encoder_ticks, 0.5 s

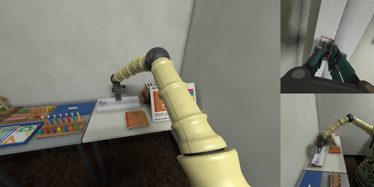R joints 123 15 21 68 -40 -49 130, 992 -271 93, 23 -8 -97, -91 32 -25, 17. Torso joints 490. Base. Head -29 28. Camera 130 -45 607, 77 -43 -47, -48 -88 0
3447,2222,2287,2827,1588,1487,3529,17,490,0,0,2048,1719,2367

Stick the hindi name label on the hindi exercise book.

3412,2227,2316,2760,1632,1386,3476,0,490,0,0,2048,1719,2368
